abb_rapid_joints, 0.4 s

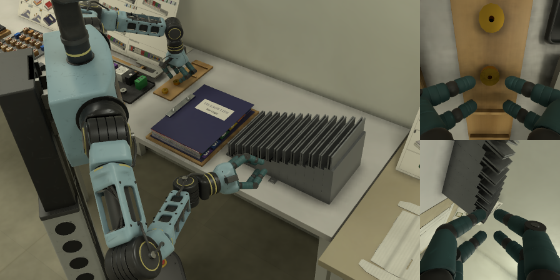R joints -9 64 -44 133 -60 -45 62, 442 -180 170, 96 23 -14, -5 65 76, 9, tips 19 -13 131, 19 13 131, -19 13 131, -19 -13 131. L joints -11 73 -10 91 72 -70 -50, 367 507 20, 0 0 -100, -60 80 0, 33, tips 19 25 110, 19 -25 110, -19 -25 110, -19 25 110. Torso joints 750. Base. Camera 105 -1153 1211, 16 72 -67, 96 -27 -7
T_ROB_R: MoveAbsJ [-9.5,63.6,-43.8,132.6,-60.1,-45.0,62.1], vmax, fine, tool0;
T_ROB_R: g_MoveTo 9.2;
T_ROB_R: Set_thumb [18.5,-12.6,130.9];
T_ROB_R: Set_index [18.6,12.8,130.8];
T_ROB_R: Set_middle [-18.6,13.0,130.8];
T_ROB_R: Set_ring [-18.6,-12.9,131.1];
T_ROB_L: MoveAbsJ [-10.8,73.4,-9.6,90.7,72.3,-70.3,-49.8], vmax, fine, tool0;
T_ROB_L: g_MoveTo 33.3;
T_ROB_L: Set_thumb [18.6,24.9,109.6];
T_ROB_L: Set_index [18.6,-24.6,109.5];
T_ROB_L: Set_middle [-18.6,-24.8,109.7];
T_ROB_L: Set_ring [-18.6,25.0,109.8];
Set_torso [749.9];
Set_base [0.0,0.0,0.0];

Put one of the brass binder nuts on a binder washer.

T_ROB_R: MoveAbsJ [-9.5,63.6,-43.8,132.6,-60.2,-45.0,62.1], vmax, fine, tool0;
T_ROB_R: g_MoveTo 9.1;
T_ROB_R: Set_thumb [18.5,-12.1,130.5];
T_ROB_R: Set_index [18.6,12.2,130.8];
T_ROB_R: Set_middle [-18.6,13.1,130.8];
T_ROB_R: Set_ring [-18.6,-12.3,130.7];
T_ROB_L: MoveAbsJ [-8.2,70.5,-12.1,88.5,69.9,-70.0,-51.1], vmax, fine, tool0;
T_ROB_L: Set_index [18.6,-24.8,109.7];
T_ROB_L: Set_middle [-18.6,-24.9,109.9];
T_ROB_L: Set_ring [-18.6,25.1,109.9];
Set_base [0.1,0.1,0.0];
